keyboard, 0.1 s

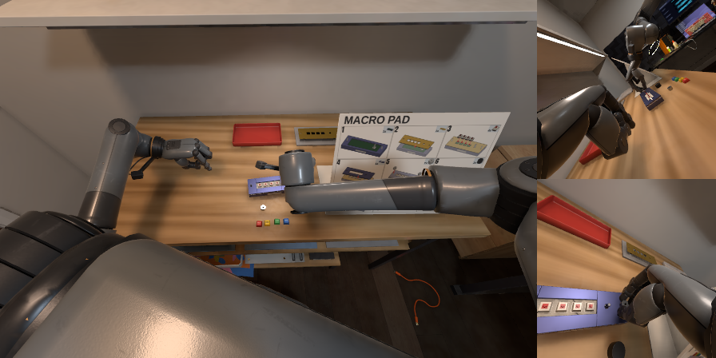R 87 551 374, 0 100 0, 41 0 91, 7, tips 17 35 123, 25 60 125, 6 58 124, -13 40 61. L -195 528 406, 53 85 6, -84 53 -10, 0, tips 23 -44 81, 23 -47 124, 6 -44 75, -13 -41 67. Head 22 56. Camera 594, 0 83 56, 100 0 0

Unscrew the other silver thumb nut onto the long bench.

R> s1 q5 x7
